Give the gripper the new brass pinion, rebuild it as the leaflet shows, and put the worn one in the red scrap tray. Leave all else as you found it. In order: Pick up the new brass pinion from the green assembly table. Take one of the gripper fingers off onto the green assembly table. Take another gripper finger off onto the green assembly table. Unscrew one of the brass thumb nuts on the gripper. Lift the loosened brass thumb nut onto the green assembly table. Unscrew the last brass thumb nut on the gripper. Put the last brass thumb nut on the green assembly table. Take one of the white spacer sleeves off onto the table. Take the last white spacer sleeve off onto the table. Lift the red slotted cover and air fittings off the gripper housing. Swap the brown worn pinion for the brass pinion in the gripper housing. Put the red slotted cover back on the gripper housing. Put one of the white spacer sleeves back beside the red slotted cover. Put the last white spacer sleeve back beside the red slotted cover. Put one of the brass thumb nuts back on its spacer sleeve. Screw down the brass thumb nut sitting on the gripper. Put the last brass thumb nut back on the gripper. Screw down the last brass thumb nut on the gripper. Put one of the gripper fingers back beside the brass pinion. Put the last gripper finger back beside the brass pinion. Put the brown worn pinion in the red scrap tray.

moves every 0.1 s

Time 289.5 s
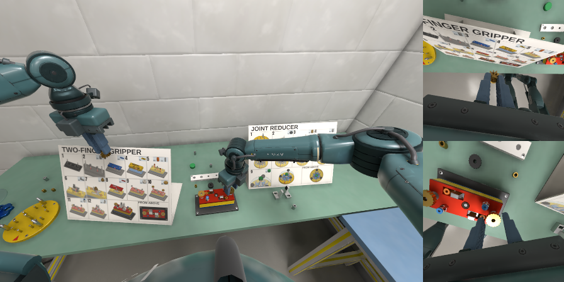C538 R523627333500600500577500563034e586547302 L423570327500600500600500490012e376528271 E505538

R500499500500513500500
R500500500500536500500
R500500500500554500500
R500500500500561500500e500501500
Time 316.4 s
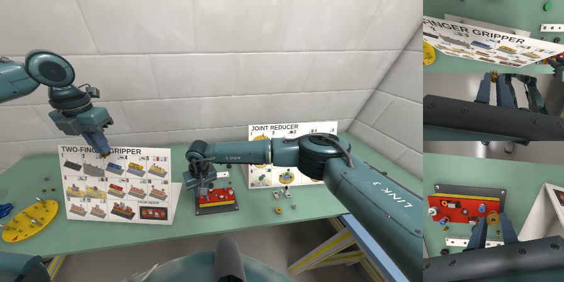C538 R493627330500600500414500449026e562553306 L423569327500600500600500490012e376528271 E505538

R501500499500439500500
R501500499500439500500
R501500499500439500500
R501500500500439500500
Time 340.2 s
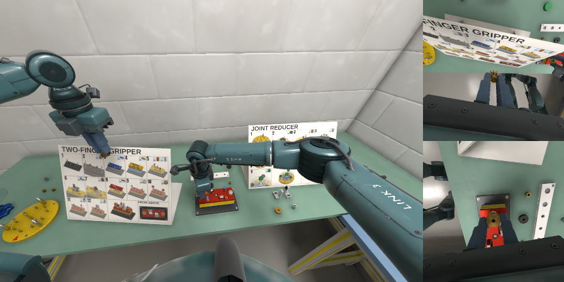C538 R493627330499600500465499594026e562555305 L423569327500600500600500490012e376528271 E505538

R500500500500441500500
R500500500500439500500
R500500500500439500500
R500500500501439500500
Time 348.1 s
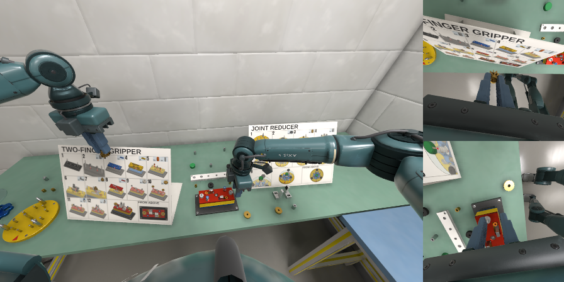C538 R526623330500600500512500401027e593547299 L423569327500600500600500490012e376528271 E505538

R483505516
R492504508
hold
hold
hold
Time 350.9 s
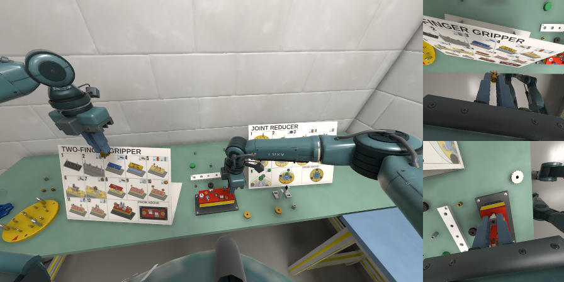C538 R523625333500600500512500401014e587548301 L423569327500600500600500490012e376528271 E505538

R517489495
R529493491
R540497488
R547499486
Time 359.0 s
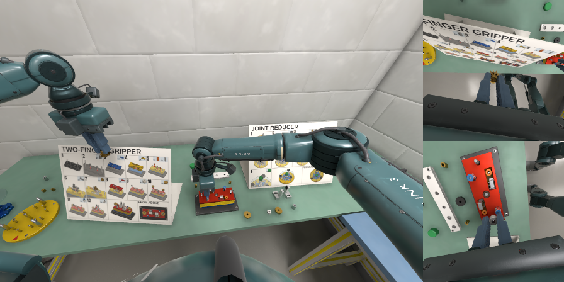C538 R500622328500600501512501401014e570549306 L423569327500600500600500490012e376528271 E505538

R550500490
R552501490e549492487
R553500490e547492484
R554500490e547493480
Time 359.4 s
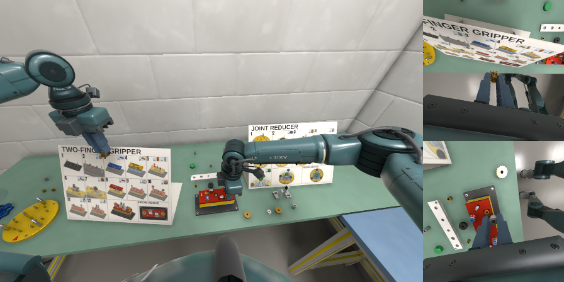C538 R522622324499600501512501401014e590546300 L423569327500600500600500490012e376528271 E505538

R554501489e547494476
R551504490
R543517491
R533532493
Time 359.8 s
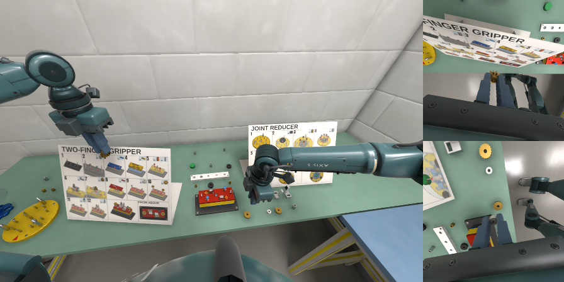C538 R543625320499600501512501401014e607545290 L423569327500600500600500490012e376528271 E505538

R519542496
R507543499
R500535500
R499525500
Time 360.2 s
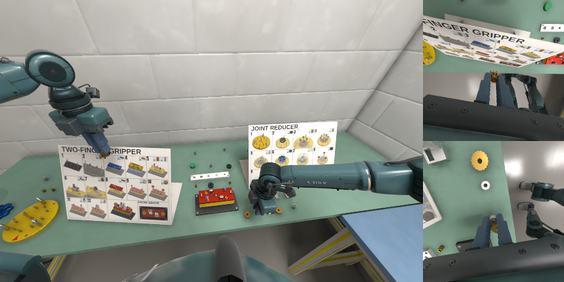C538 R548641319500600500512500401014e608554289 L423569327500600500600500491012e376528271 E505538

R500512500
hold
R500500500
hold
R500501500
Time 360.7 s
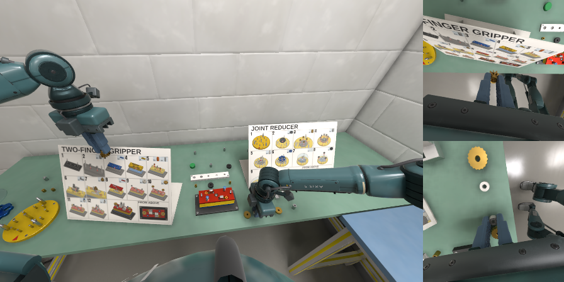C538 R548645319500600500512500401014e607556289 L423569327500600500600500490012e376528271 E505538

R500503500
R500506500
R499508500
R500508500
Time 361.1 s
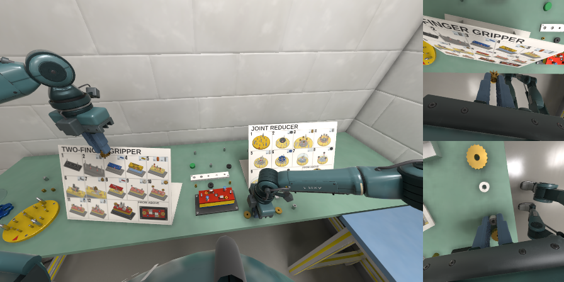C538 R547647319500600500512500401014e607557289 L423569327500600500600500490012e376528271 E505538

R500505500
hold
hold
R500500500
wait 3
R500500500500500500513
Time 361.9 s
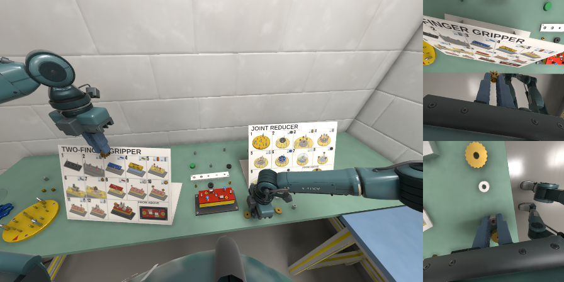C538 R547648319500600500512500401014e606557289 L423569327500600500600500490012e376528271 E505538

hold
hold
hold
hold
hold
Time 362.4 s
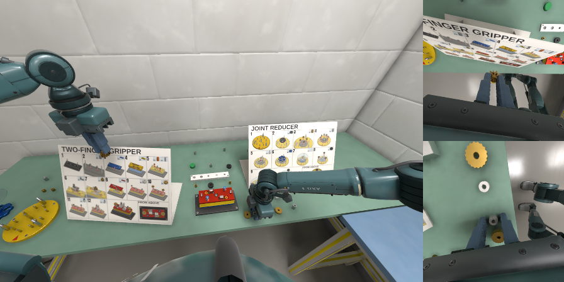C538 R547648319500600500512500401027e606558289 L423569327500600500600500490012e376528271 E505538

R500496500
R501491500
R501484500
R500477500
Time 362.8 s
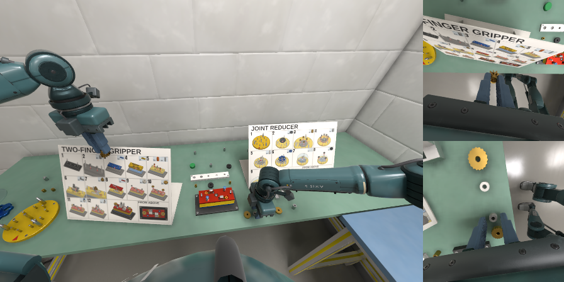C538 R548643319500600500512500401027e607556289 L423569327500600500600500490012e376528271 E505538

R499467501
R497460501500500500540
R488458504500500500540
R476463508500500500538
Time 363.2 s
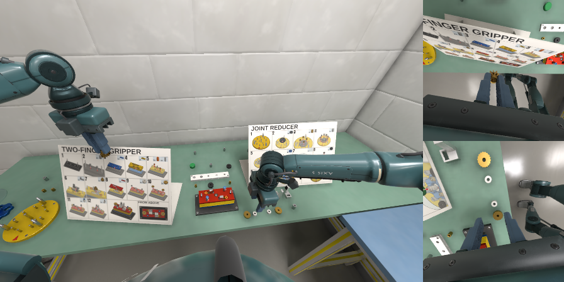C538 R544627320500600501512501401045e609548289 L423569327500600500600500490012e376528271 E505538

R463477512
R454491514e461497526
R450499514
R451500515
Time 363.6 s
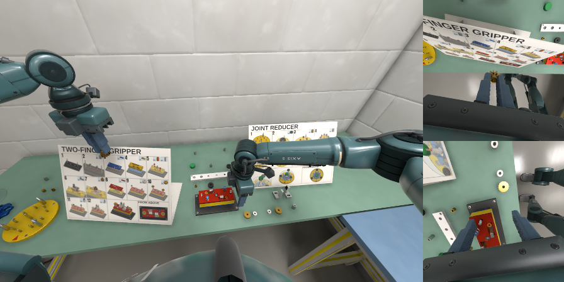C538 R528622325500600500512501401069e595546298 L423569327500600500600500490012e376528271 E505538

R454501514
R459501513
R469503510
R479504507
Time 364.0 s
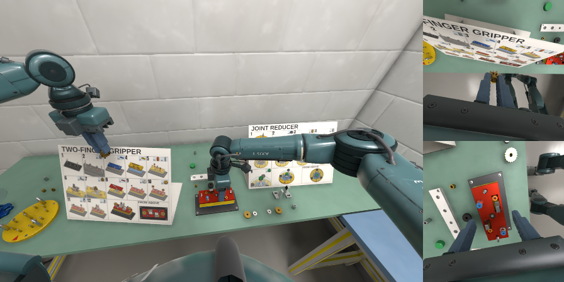C538 R511623330500600500512500401069e578549304 L423569327500600500600500490012e376528271 E505538

R490504503
R496501501
hold
hold
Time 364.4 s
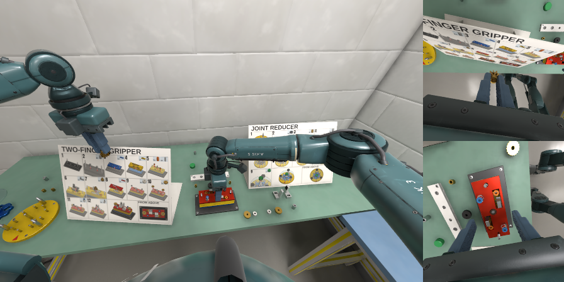C538 R508624331500600500512500401069e575550305 L423569327500600500600500490012e376528271 E505538

R501507501
R501514501
R500517500
R500516500
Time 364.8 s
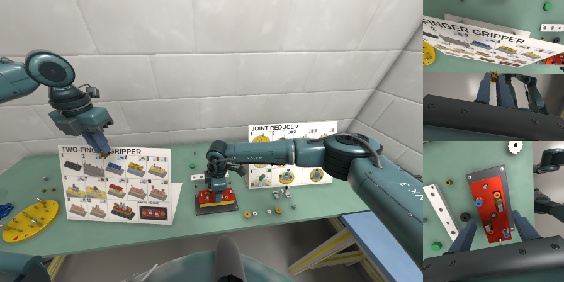C538 R508629331500600500512500401069e575552304 L423569327500600500600500490012e376528271 E505538

R500515500
R500513500
R500508499
hold
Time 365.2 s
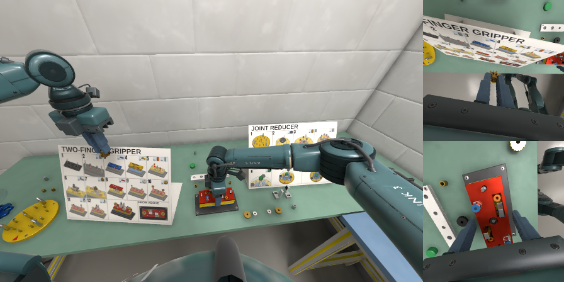C538 R508634331500600500512500401069e574555304 L423569327500600500600500490012e376528271 E505538

R500500500
R500500501500500500460
R500500501500500500460
R500500500500500500460
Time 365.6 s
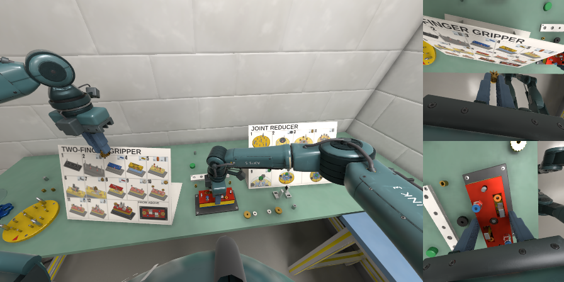C538 R508634332500600500512500401057e574555304 L423569327500600500600500490012e376528271 E505538

R500500500500500500460
R500500500500500500490
R500500500500500500490
R500500500500500500490
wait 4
R500494500
R500488500
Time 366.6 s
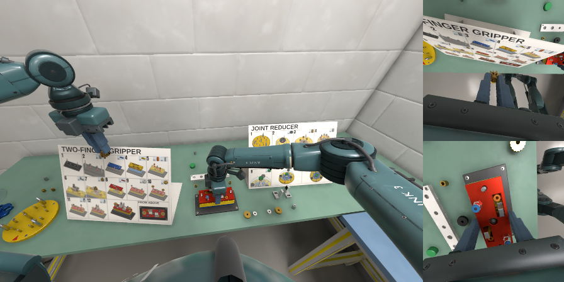C538 R508632331500600500512500401055e574555304 L423569327500600500600500490012e376528271 E505538

R500484500
R500485500
R499485500
R501485500
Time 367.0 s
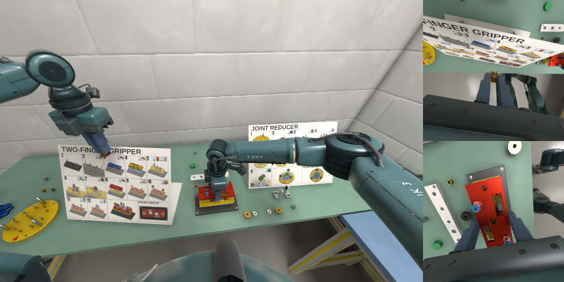C538 R508626331500600501512501401055e575552304 L423569327500600500600500490012e376528271 E505538

R509486500
R519488501
R533493502
R545497502
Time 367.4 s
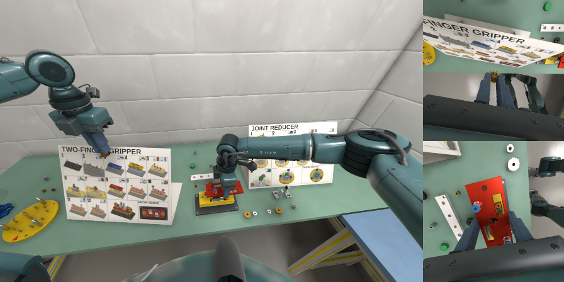C538 R518622332499600501512501401055e583549303 L423569327500600500600500490012e376528271 E505538

R552500503
R554500503e539493483
R554500503
R553502502
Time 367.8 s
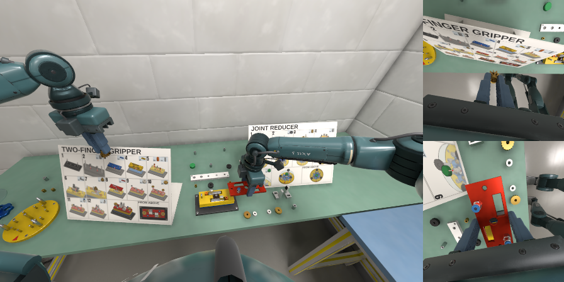C538 R541622333499600501512501401055e600546295 L423569327500600500600500490012e376528271 E505538

R546516502
R536531502
R520542501
R508543500
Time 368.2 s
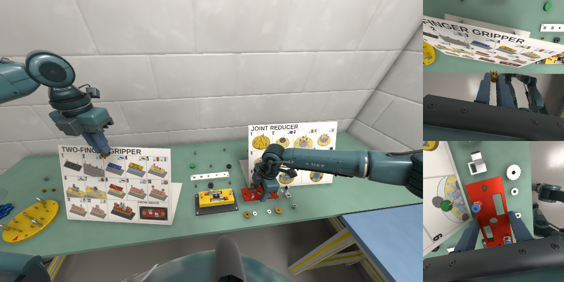C538 R553636334499600500512500401055e607551289 L423569327500600500600500490012e376528271 E505538

R501536499
R500525500
R500513500
hold
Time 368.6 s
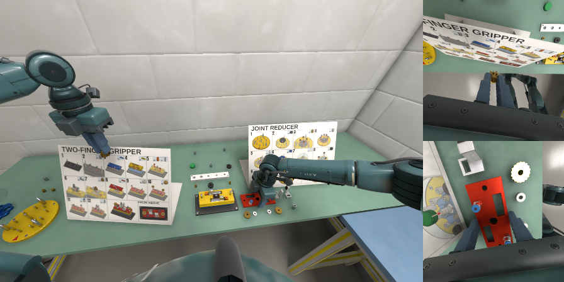C538 R554645333500600500512500401055e605557290 L423569327500600500600500490012e376528271 E505538

hold
hold
R499502500
R499505500
R499506500
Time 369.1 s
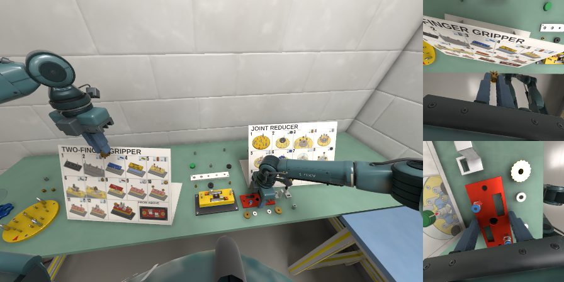C538 R553646333500600500512500401055e605558290 L423569327500600500600500490012e376528271 E505538

R500506501500500501500
hold
hold
hold
R500501499500500500514
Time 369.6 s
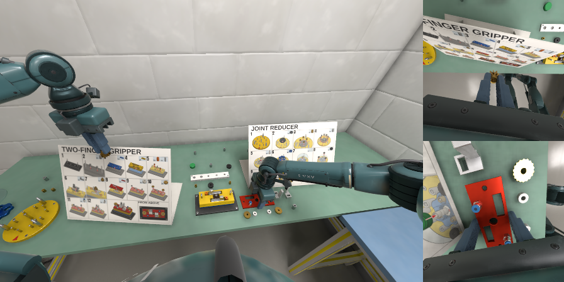C538 R553648334499600500512501401055e604559290 L423569327500600500600500490012e376528271 E505538

hold
hold
R500500500
hold
hold
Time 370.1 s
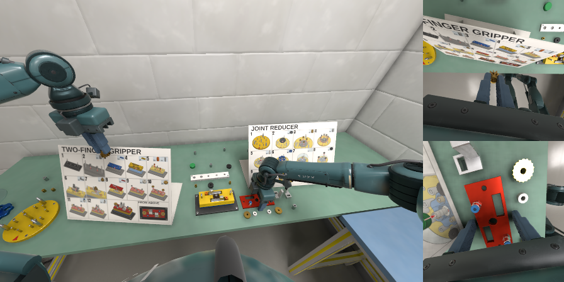C538 R553648333499600500512501401069e604559290 L423569327500600500600500490012e376528271 E505538

R500486500
R500472500
R500468501e506481500
R500472500
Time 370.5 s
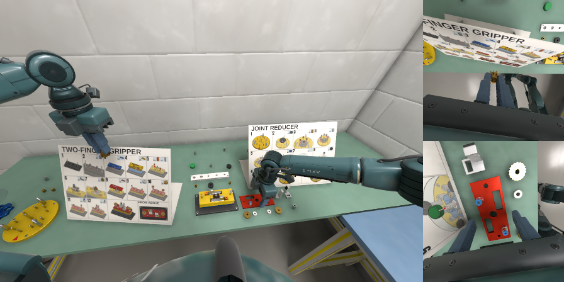C538 R553641333499600501512501401069e607554290 L423569327500600500600500490012e376528271 E505538

R497468500499501500500
R492462500499503500460
R477466499500506499460
R463477498500510499460
